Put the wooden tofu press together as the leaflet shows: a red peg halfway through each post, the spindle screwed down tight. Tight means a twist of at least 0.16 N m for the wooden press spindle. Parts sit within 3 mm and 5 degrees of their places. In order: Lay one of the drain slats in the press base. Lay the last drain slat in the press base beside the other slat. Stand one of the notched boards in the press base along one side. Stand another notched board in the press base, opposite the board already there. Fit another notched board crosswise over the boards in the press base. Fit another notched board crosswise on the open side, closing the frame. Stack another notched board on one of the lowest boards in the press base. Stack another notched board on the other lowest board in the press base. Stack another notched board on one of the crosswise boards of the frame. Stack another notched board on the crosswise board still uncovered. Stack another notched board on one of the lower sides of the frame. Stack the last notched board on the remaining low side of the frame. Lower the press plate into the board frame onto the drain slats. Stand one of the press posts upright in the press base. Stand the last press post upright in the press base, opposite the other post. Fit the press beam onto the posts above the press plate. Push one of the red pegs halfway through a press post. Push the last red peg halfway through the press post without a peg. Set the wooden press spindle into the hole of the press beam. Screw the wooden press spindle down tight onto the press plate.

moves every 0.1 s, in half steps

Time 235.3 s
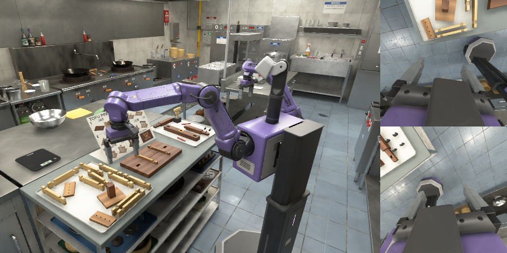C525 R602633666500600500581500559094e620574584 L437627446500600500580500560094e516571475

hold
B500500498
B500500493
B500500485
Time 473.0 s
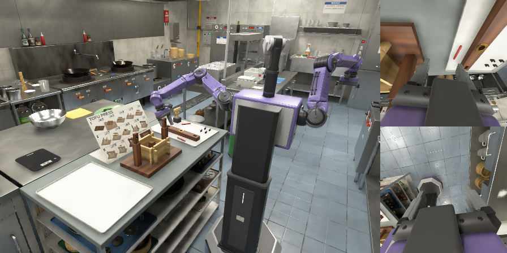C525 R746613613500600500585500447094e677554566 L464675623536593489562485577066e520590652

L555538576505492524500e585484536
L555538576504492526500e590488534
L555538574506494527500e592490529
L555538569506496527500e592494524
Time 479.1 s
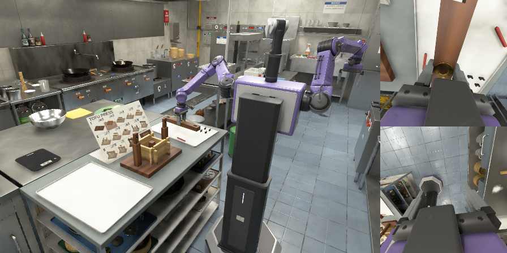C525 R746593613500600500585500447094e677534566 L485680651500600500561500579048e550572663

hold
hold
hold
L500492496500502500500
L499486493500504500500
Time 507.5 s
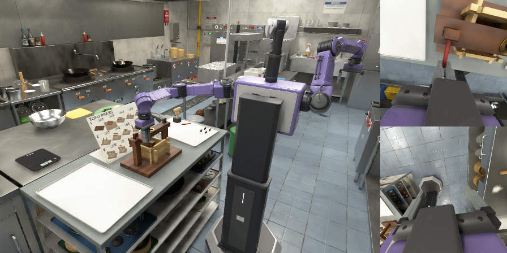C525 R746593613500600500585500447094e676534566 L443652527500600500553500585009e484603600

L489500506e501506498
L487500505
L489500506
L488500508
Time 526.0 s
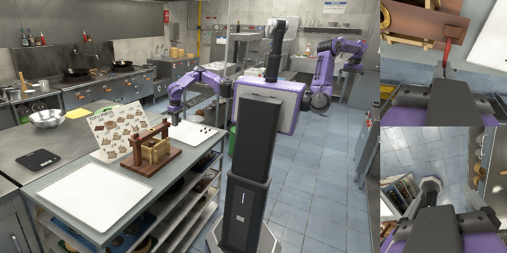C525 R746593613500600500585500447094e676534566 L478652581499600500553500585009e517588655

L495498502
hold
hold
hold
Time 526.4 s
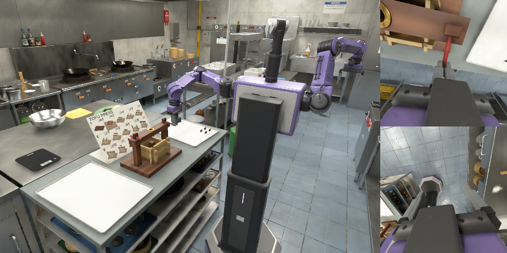C525 R746593613500600500585500447094e676534566 L477652581499600500553500585009e517588654

hold
hold
hold
hold
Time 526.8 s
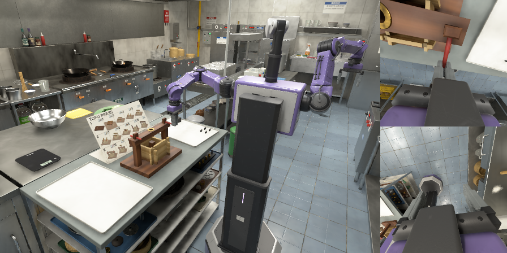C525 R746593613500600500585500447094e676534566 L477652581499600500553500585009e517588654

hold
hold
hold
hold
L497502501
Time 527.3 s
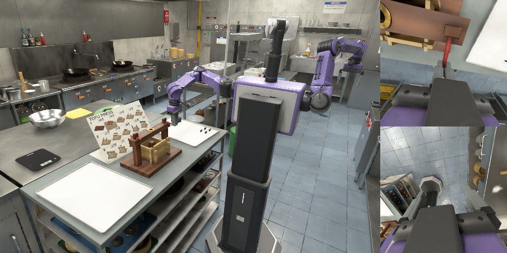C525 R746593613500600500585500447094e676534566 L477652581499600500553500585009e517588654

hold
L494500504
L493500506
L491500507
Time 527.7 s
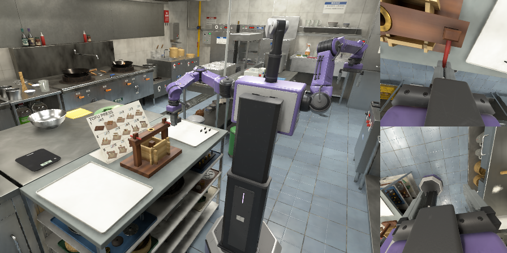C525 R746593613500600500585500447094e676534566 L476652582499600500553500585009e517588655

L488500508
L488498508
L485498509
L485498509
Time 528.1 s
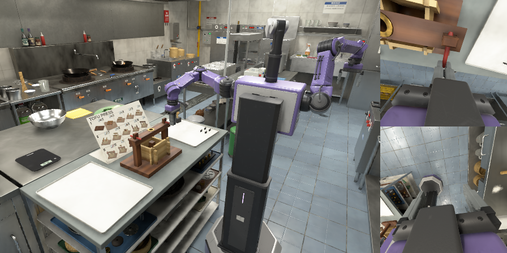C525 R746593613500600500585500447094e676534566 L474652583499600500553500585009e517588655

L485500509
L486500507
L486500507
L486500507
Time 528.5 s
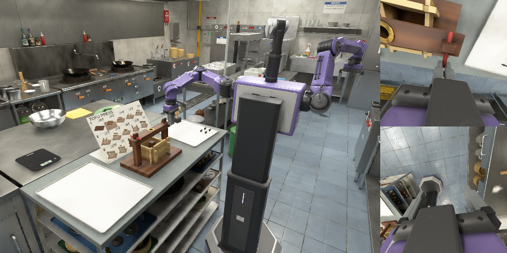C525 R746593613500600500585500447094e676534566 L472652584499600500553500585009e517588655

L487500510
L488500508
L488500508
L491500505
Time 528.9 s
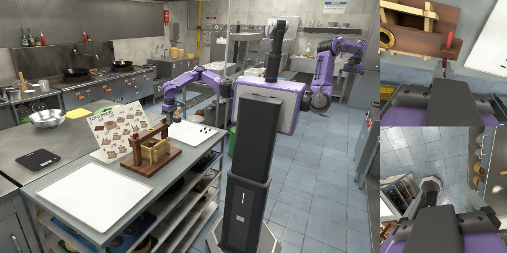C525 R746593613500600500585500447094e676534566 L469652586499600500553500585009e517587654

L494500504
hold
hold
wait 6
L498500499500500500509
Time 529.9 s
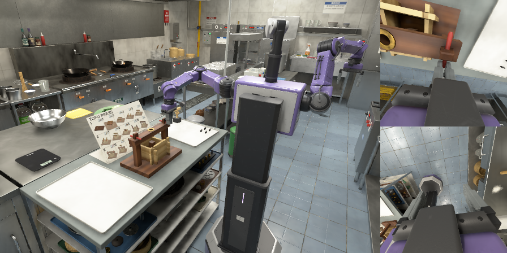C525 R746593613500600500585500447094e676534566 L469652586499600500553500585009e517587654

hold
hold
hold
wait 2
L503494499
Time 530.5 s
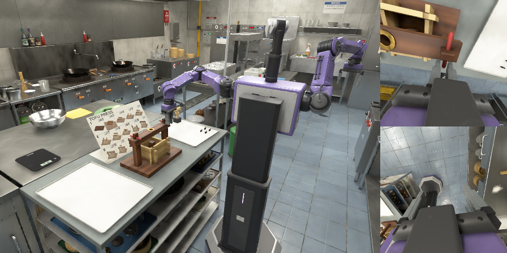C525 R746593613500600500585500447094e676534566 L469652586499600500553500585018e517587654

L505490498e503506503
L509482495
L513474495
L518466499500498500500
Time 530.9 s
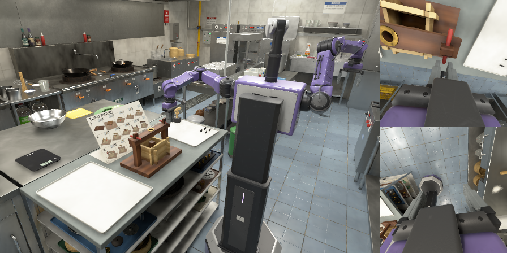C525 R746593613500600500585500447094e676533566 L470649586499600500553500585018e517588655

L521462507501494498518
L526466526501488498500
L529470549500480500500
L531478576500472500500
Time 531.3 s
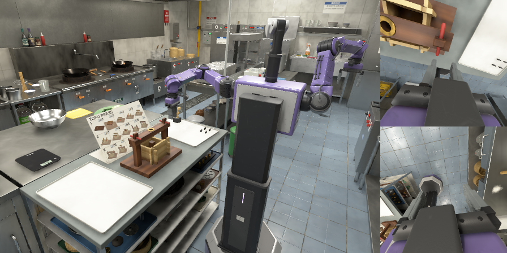C525 R746593613500600500585500447094e676534566 L474643591499600500545500589036e523586658

L530486598500466500500e600482536
L529494615501462498500e612482533
L527498625501458498500e615482525
L519502630501458498500e608480516
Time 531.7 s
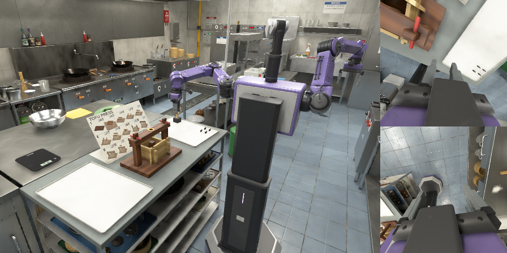C525 R746593613500600500585500447094e676534566 L479641611499600500523500597036e542583664

L511508631500458500500e595478506
L504514634502458501500e578482501
L498516636502458501500e560484497
L493520638503460499500e543488497
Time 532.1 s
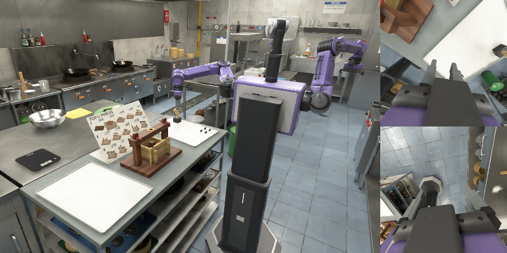C525 R746593613500600500585500447094e676534566 L480644634499600499497501600036e557579665

L489522639503460499500e526490496
L488522641502460501500e514494497
L488522641502460501500e504496500
L491520638502460501500e497500501
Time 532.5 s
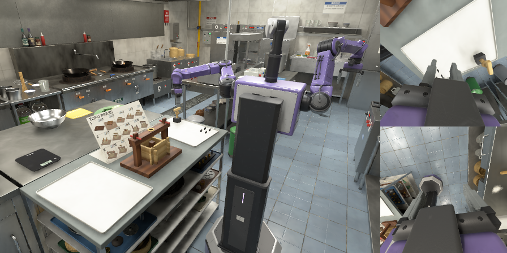C525 R746593613500600500585500447094e676534566 L478648659500600499473501596036e561578664

L492520636502460501500e488502502
L491520638502458501500e480506502
L489520637502458501500e468510504
L490522631502460501500e462516503
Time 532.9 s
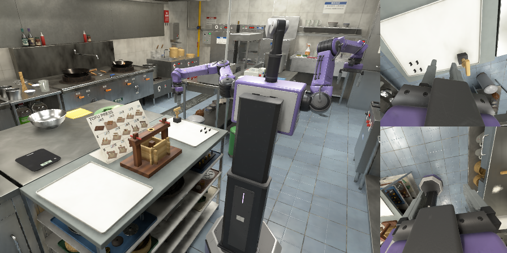C525 R746593613500600500585500447094e676534566 L476651683500600499450501587036e558579665

L488526619502462501500e455522503
L491534607502464501500e455528503
L493540593502466501500e455532503
L494546576502468501500e458534502
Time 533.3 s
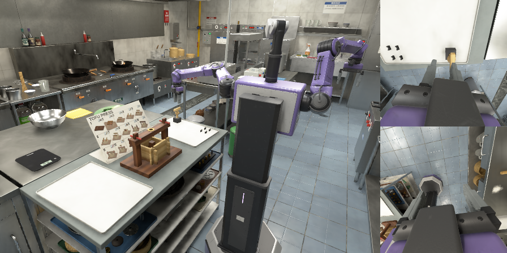C525 R746593613500600500585500447094e676534566 L475657701500600499432501574036e550584665

L494550560502470501500e461538501
L496546546502476501500e468534499
L498540534502480501500e477530499
L499530523502486501500
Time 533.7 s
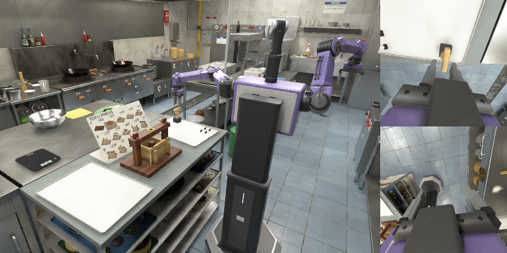C525 R746593614500600500585500447094e677534566 L475665709499600499422500563036e544590665

L498518514502490501500
L499510508
hold
hold
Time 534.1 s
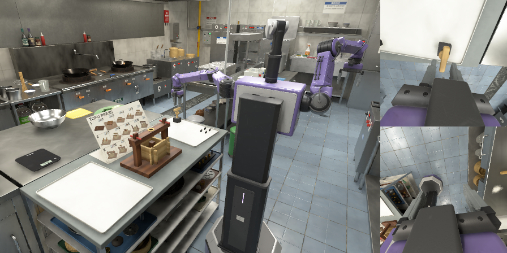C525 R746593613500600500585500447094e677534566 L475667711499600499420500560036e542592665

hold
hold
hold
hold
L498500499
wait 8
L500504500
L500510500
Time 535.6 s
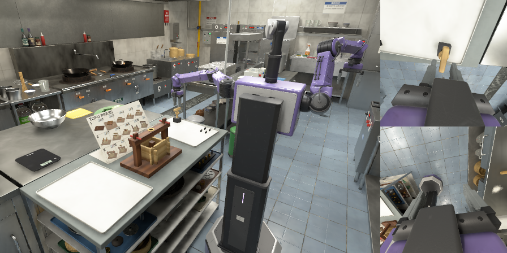C525 R746593613500600500585500447094e676534566 L474667711499600499420500560036e542592665

L500520500
L502528501
L502534501
L500534500
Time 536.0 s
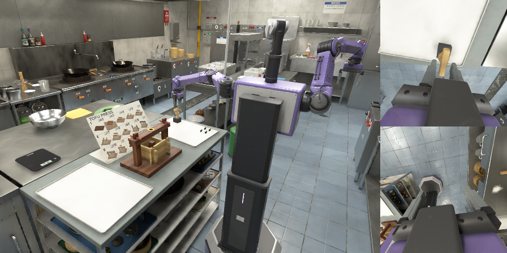C525 R746593613500600500585500447094e677534566 L475672711499600499420500560036e542594665

L500526500
L500518500
hold
hold
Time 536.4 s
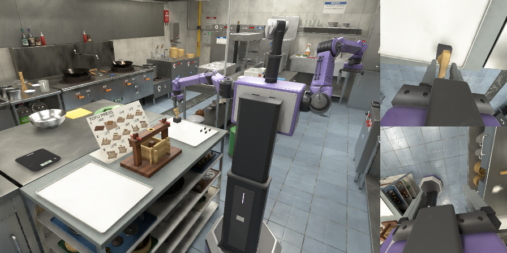C525 R746593613500600500585500447094e677534566 L475675711499600499420500560036e541596665

hold
L500500500500500500464
hold
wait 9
L500496500
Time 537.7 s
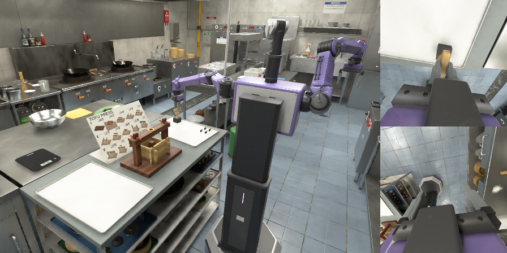C525 R746593613500600500585500447094e676534566 L475675711499600499420500560017e541596665

L500492500
L500482500
L501472498e508486501
L501458498e513480501
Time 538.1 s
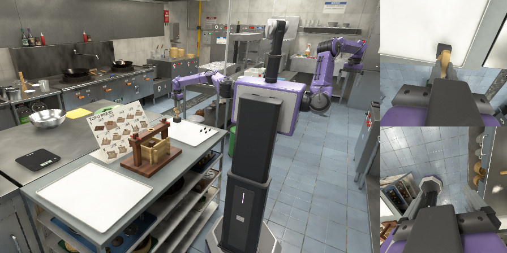C525 R746593614500600500585500447094e676534566 L475673711499600499420500560017e541595665

Re501496498 L501448498e513474501
L501442498e509468499
L501440498e507468499
L497436492e510464498
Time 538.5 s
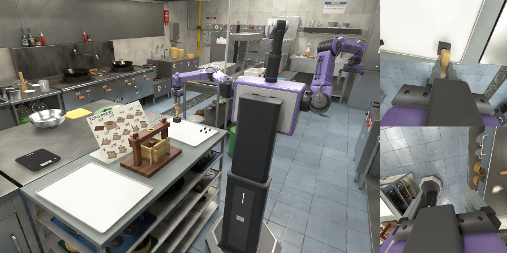C525 R746593613500600500585500447094e677534566 L475663711499600499420500560017e543590665

L496434483500502500500e512462498
L494430469501504498500e514456497
L490426457500506500500e518454494
L488424441500508500500e520452493
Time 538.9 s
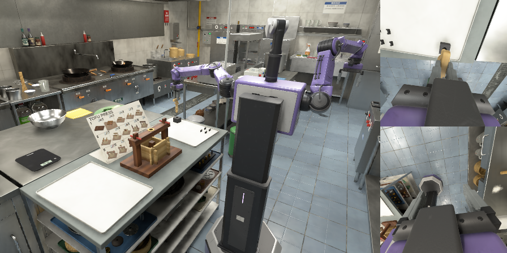C525 R746593614500600500585500447094e677533566 L474651706499600500422500562017e546582665

L486426426500510500500e521452492
L481430412498512499500e519454491
L475436400498512499500e513458490
L474444389498512499500e508464491
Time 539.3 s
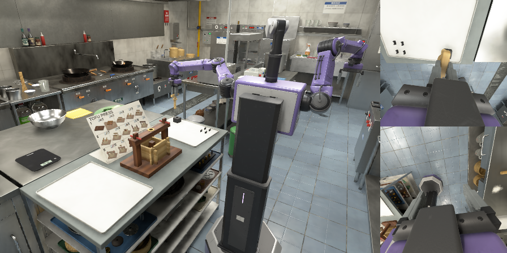C525 R746593613500600500585500447094e677533566 L471639692499600500426499567017e549574663

L472452383498512499500e502470490
L471456379498512499500e496474489
L469458378498512499500e487478490
L468456376500512500500e481480490
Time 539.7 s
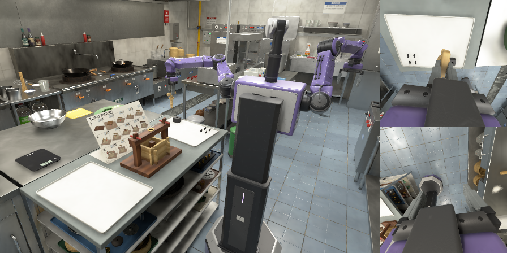C525 R746593613500600500585500447094e677534566 L465630671500600500431500572017e549569661

L467454373500512500500e474480489
L468456371498512499500e466482488
L466460370498512499500e460486487
L465468372497512501500e452490486
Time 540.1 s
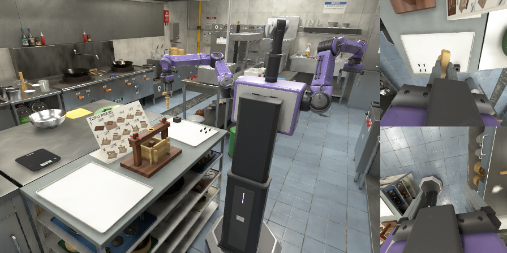C525 R746593613500600500585500447094e677533566 L461623652500600500436500577017e544565659

L465474372499512502500e446494484
L466482370497514501500e439498480
L467488368498514499500e431504477
L467492368498514499500e427506473
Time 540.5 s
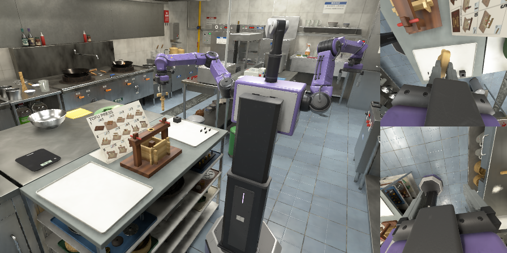C525 R746593613500600500585500447094e677534566 L454619626500600500443500582017e533565656

L466492370500514500500e422508469
L467492373499512502500e422510464
L470492376499512502500e421514460
L473496384497512501500e427518458
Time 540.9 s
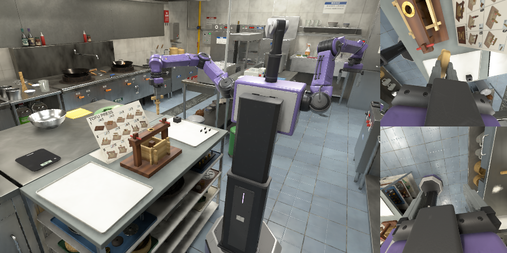C525 R746593613500600500585500447094e677534566 L448617604500600501450499587017e519566649

L477498390497510501500e430520455
L482500399497510501500e437520458
L488502406500508500500e444522459
L493504414500508500500e449526461
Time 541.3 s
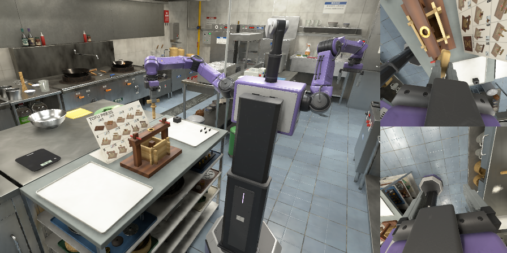C525 R746593613500600500585500447094e677534566 L445617587500600500455500589017e508569641

L495506420e441562464
L496506422499506502500e438590463
L495506424e439598454
L496510433500506500500
